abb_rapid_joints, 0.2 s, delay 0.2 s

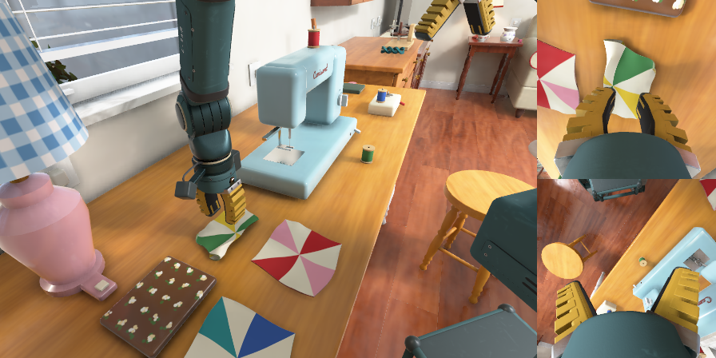R joints -28 30 4 107 -23 56 46, 464 21 314, 0 0 -100, 0 100 0, 87. L joints 42 40 1 103 -33 29 -60, 425 489 52, -1 -2 -100, 72 69 -2, 32. Torso joints 116. Camera -21 513 402, 81 -21 -54, -28 -96 -4
T_ROB_R: MoveAbsJ [-27.8,29.8,4.0,106.9,-23.0,56.4,46.5], vmax, fine, tool0;
T_ROB_R: g_MoveTo 87.0;
T_ROB_L: MoveAbsJ [42.4,39.9,0.7,103.2,-32.7,28.5,-60.1], vmax, fine, tool0;
T_ROB_L: g_MoveTo 31.8;
Set_torso [116.3];

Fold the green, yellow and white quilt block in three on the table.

T_ROB_L: MoveAbsJ [41.7,43.9,-0.5,101.7,-34.1,26.7,-59.6], vmax, fine, tool0;
T_ROB_L: g_MoveTo 30.3;
